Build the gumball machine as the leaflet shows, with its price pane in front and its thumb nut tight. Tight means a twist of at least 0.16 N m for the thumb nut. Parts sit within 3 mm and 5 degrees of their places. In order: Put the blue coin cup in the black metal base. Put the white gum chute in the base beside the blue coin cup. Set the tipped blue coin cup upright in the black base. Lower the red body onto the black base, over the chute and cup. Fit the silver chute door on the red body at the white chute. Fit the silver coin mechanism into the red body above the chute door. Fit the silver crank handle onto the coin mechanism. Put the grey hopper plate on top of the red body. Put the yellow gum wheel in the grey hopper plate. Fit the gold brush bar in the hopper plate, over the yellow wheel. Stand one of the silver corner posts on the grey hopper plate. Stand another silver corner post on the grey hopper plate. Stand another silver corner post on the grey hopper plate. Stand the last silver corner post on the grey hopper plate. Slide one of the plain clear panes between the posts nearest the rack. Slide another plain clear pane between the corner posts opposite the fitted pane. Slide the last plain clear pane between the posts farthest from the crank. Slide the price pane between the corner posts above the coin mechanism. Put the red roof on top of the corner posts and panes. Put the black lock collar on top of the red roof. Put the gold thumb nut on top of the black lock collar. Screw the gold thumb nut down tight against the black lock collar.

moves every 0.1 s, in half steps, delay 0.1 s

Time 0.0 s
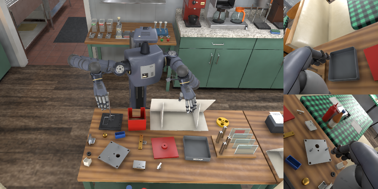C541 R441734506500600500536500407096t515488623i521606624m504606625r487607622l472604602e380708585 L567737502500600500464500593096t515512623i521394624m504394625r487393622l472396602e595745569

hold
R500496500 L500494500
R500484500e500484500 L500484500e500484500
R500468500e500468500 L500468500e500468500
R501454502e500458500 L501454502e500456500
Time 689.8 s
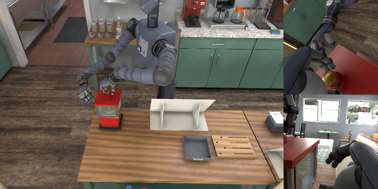C541 R413755532555562444478447418041t515519624i524575625m506575625r490540566l479539560e435736643 L445732527501600500595499470042t515482625i524425626m507425625r490460566l479461559e525658469

L496498501498432501500
L496498501498434501500
L498500501500434500500
L501502502500434500500e434500520
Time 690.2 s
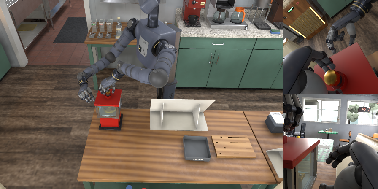C541 R413755532555562444478447418041t515519624i524575625m506575625r490540566l479539560e435736643 L445731527500600501598500520042t515482625i524425626m507425625r490460566l479461559e516661470

L498500501500442500500
L498500501499458498500
L498500501499474498500
hold
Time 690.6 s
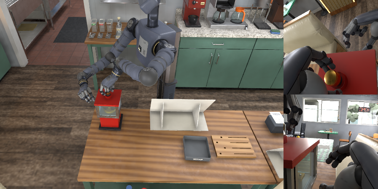C541 R413755532555562444478447418041t515519624i524575625m506575625r490540566l479539560e435736643 L445731527500600501583500555042t515482625i524425626m507425625r490460566l479461559e506661474

hold
L502500499
Lt500494500i500505500m500505500
hold
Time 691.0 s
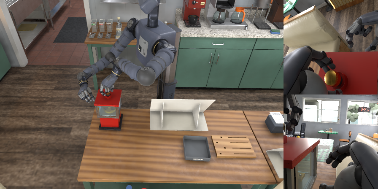C541 R413755532555562444478447418041t515519624i524575625m506575625r490540566l479539560e435736643 L445731527500600500582500557042t515482625i524425626m507425625r490460566l479461559e505661474

Lt500494500i500506500m500506500
Lt500495500i500506500m500506500
Lt500495500i500506500m500506500
Lt500495500i500501500m500501500
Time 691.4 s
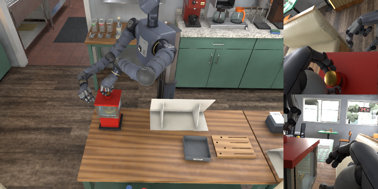C541 R413755532555562444478447418041t515519624i524575625m506575625r490540566l479539560e435736643 L444731527500600500582500557029t515475625i524431626m507431626r490460566l479461559e505661474

Lt500498499i500502499m500502499
Lt500494498i500504499m499504498r500500499
Lt500490497i499507498m499507497r500500497l500500498
Ll501500497
Lr500500497
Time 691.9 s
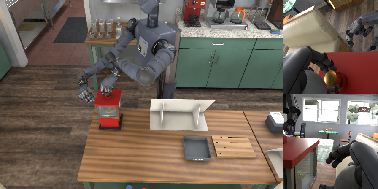C541 R413755532555562444478447418041t515519624i524575625m506575625r490540566l479539560e435736643 L444731527500600500582500557025t515473624i524433625m506433625r490460563l479461557e505661474

Lm500505499r500500497l501499497
Lt501491498
Lr500500497l500500498
Lr500500497l500500498
L501498502500502500500
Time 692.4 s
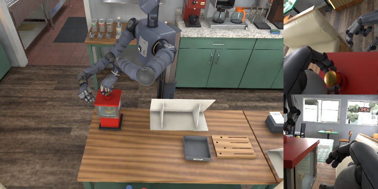C541 R413755532555562444478447418041t515519624i524575625m506575625r490540566l479539560e435736643 L444731527500600500582500557025t515473624i524433625m506433625r490460560l479461554e505661474

L501498502500510500500
L503500500500520500500r500499498l500499498
L503498500500530500500
L503498500500536500500e538494487
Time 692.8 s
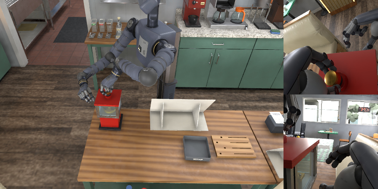C541 R413755532555562444478447418041t515519624i524575625m506575625r490540566l479539560e435736643 L445731527500600500589500545025t516472624i524432625m506433626r490459557l479460552e510661472

L503498500500538500500i499507499r499499499l500499499
L500498500500538500500
L500498500501538502500
L500498500501538502500t499491498r500498499l500499500
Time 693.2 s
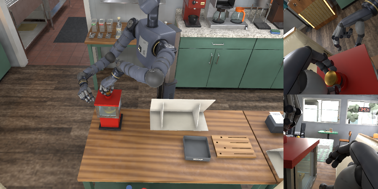C541 R413755532555562444478447418041t515519624i524575625m506575625r490540566l479539560e435736643 L444731527500600500598500518025t516473624i524433626m506433626r490458556l478459551e518661470

L500500500500538500500
L500500500500538500500e525490496
L501500502500538500500
L501500502500536500500
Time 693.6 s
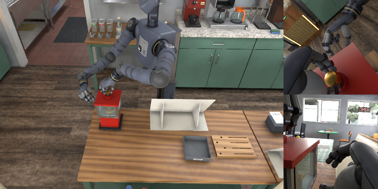C541 R413755532555562444478447418041t515519624i524575625m506575625r490540566l479539560e435735642 L444731527500600500599500488025t515473624i524433626m506433625r490457556l478458551e523659469

L501500502502536499500
L500500500500538500500
L501500502500538500500
L501500502500538500500
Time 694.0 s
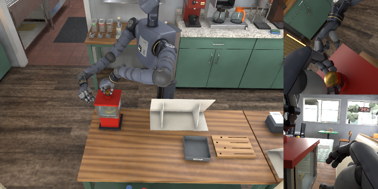C541 R413755532555562444478447418041t515519624i524575625m506575625r490540566l479539560e435736642 L444731527500600500592500461025t515473624i524433626m506433625r490457556l478458551e525657469

L501500502500538500500
L501500502500538500500
L500500503500538500500
L500500503500540500500
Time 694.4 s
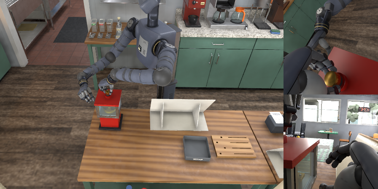C541 R413755532555562444478447418041t515519624i524575625m506575625r490540566l479539560e435736642 L444731527500600500577500437025t515473624i524434626m506434625r490457556l478458551e524658469

L501500504500540500500
L501500504500538500500
L500500503500538500500
L501498502500538500500
